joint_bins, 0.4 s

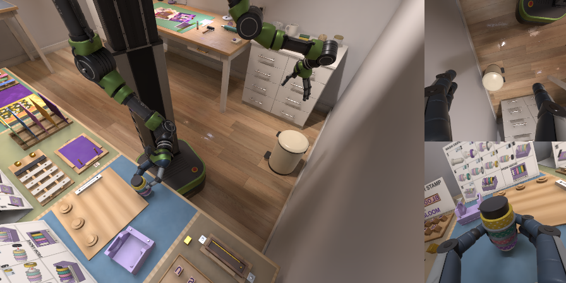R joints -31 -3 55 -104 -62 -114, 453 -257 84, 36 -86 -37, -93 -27 -26, 43, tips 0 -19 144, 12 34 148, -12 49 146. L joints 41 33 51 -27 -113 -45, 442 594 168, 0 0 -100, -100 0 0, 126, tips 0 75 145, 12 -74 147, -12 -74 147. Torso joints 843. Base. Camera 882 -278 761, -51 40 -76, 59 81 3

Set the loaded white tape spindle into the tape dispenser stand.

140 130 144 148 131 135 79 128 120 132 128 128 128 128 128 128 128 128 128 128 128 128 255 128 128 128 128 128 128 128 128 128 128 128 128 128
